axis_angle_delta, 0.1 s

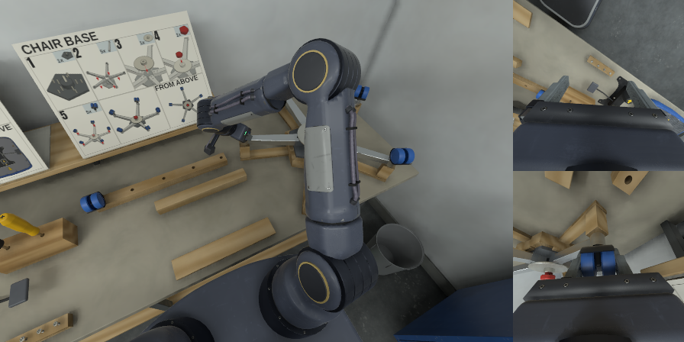R 568 -227 915, 32 -48 -82, 84 54 1, 49. L 228 424 1084, 0 0 -100, -48 88 0, 110. Base. Camera 38 -30 1507, 51 -24 -82, -43 -90 0

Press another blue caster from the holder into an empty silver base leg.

right position: -0.1 0.1 0.2; rotation: -0.05 0.99 0.09 0.1; gripper: 7.2
left position: 0.0 0.0 0.0
base: 0.0 0.0 0.0
